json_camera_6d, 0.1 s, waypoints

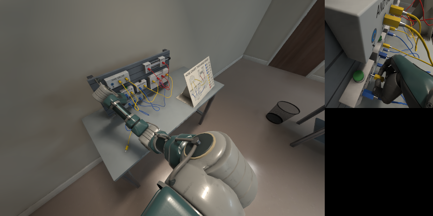R -305 -36 748, -42 43 80, 72 -38 58, 2, tips 18 34 106, 18 57 108, 7 45 63, -10 43 56, -22 42 51. Base. Head -51 48. Camera 1451, 0 -67 -74
{"arm": {"position": [-0.305, -0.036, 0.748], "rotation": [-0.550, -0.822, 0.148, 0.720, -0.377, 0.583], "gripper": 0.002, "thumb": [0.018, 0.034, 0.106], "index": [0.018, 0.057, 0.108], "middle": [0.007, 0.045, 0.063], "ring": [-0.010, 0.043, 0.056], "little": [-0.022, 0.042, 0.051]}, "base": [0.000, 0.000, 0.000], "head": [-0.889, 0.836]}

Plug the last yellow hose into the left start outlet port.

{"arm": {"position": [-0.307, -0.039, 0.749], "rotation": [-0.550, -0.822, 0.147, 0.720, -0.377, 0.583], "gripper": 0.000, "thumb": [0.020, 0.052, 0.096], "index": [0.022, 0.039, 0.097], "middle": [0.007, 0.045, 0.063], "ring": [-0.010, 0.043, 0.056], "little": [-0.021, 0.042, 0.051]}, "base": [0.001, 0.000, 0.001], "head": [-0.894, 0.836]}
